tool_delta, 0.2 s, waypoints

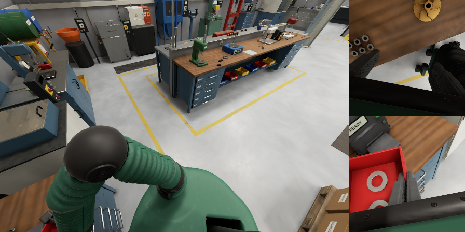R -442 649 -13, -67 74 4, 7 1 100, 4. L -295 584 -553, 0 100 0, 7 0 100, 110. Base. Head -86 49. Camera 880, 0 75 66, 100 0 0

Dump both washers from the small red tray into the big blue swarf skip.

R500499498501500500496 L499500500500500500500 B467374394
